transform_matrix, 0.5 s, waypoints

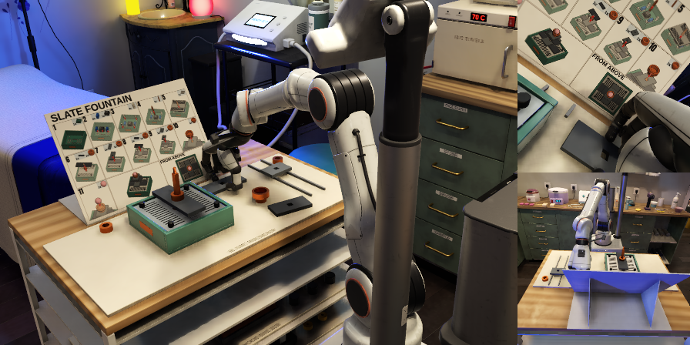R 712 -135 7, -3 0 -100, 100 -4 -3, 27, tips 23 32 155, 24 98 155, 9 62 93, -14 58 83, -30 58 75. Base. Camera -447 727 740, 68 -59 -43, -67 -74 -5
matrix: 0.043 0.999 -0.026 0.712 0.999 -0.043 0.001 -0.135 0.000 -0.026 -1.000 0.007; gripper: 0.027; thumb: 0.023 0.032 0.155; index: 0.024 0.098 0.155; middle: 0.009 0.062 0.093; ring: -0.014 0.058 0.083; little: -0.030 0.058 0.075
base: 0.000 0.000 0.000

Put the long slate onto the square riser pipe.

matrix: 0.045 0.998 -0.033 0.711 0.999 -0.045 0.002 -0.136 0.001 -0.034 -0.999 0.021; gripper: 0.012; thumb: 0.025 0.051 0.148; index: 0.026 0.083 0.150; middle: 0.009 0.064 0.089; ring: -0.015 0.061 0.079; little: -0.030 0.059 0.073
